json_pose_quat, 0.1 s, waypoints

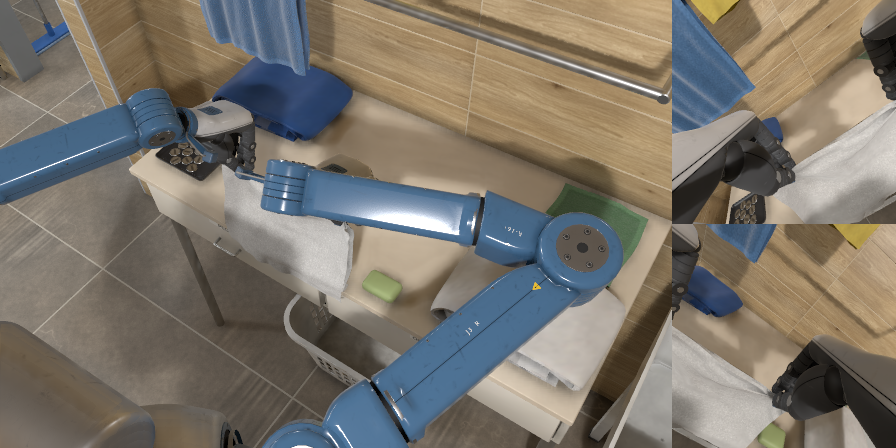R 589 -387 1081, 7 -7 -100, 70 -71 10, 0, tips 21 55 178, 32 72 179, 6 70 177, -18 70 173, -40 73 155. L 760 -205 1087, 6 -7 -100, -70 70 -9, 0, tips 21 -56 177, 31 -74 179, 5 -71 177, -18 -70 173, -39 -73 155. Camera -199 -312 2051, 62 -5 -79, -16 -98 -7
{"right": {"position": [0.589, -0.387, 1.081], "rotation": [0.046, 0.924, 0.380, 0.020], "gripper": 0.000, "thumb": [0.021, 0.055, 0.178], "index": [0.032, 0.072, 0.179], "middle": [0.006, 0.070, 0.177], "ring": [-0.018, 0.070, 0.173], "little": [-0.040, 0.073, 0.155]}, "left": {"position": [0.760, -0.205, 1.087], "rotation": [0.015, -0.382, 0.923, -0.044], "gripper": 0.000, "thumb": [0.021, -0.056, 0.177], "index": [0.031, -0.074, 0.179], "middle": [0.005, -0.071, 0.177], "ring": [-0.018, -0.070, 0.173], "little": [-0.039, -0.073, 0.155]}}

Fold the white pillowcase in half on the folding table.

{"right": {"position": [0.600, -0.397, 1.073], "rotation": [0.062, 0.923, 0.378, 0.027], "thumb": [0.025, 0.089, 0.164], "index": [0.028, 0.054, 0.171], "middle": [0.007, 0.065, 0.173], "little": [-0.039, 0.073, 0.155]}, "left": {"position": [0.772, -0.216, 1.080], "rotation": [0.026, -0.383, 0.921, -0.062], "thumb": [0.023, -0.078, 0.170], "index": [0.029, -0.060, 0.174], "middle": [0.006, -0.069, 0.176]}}
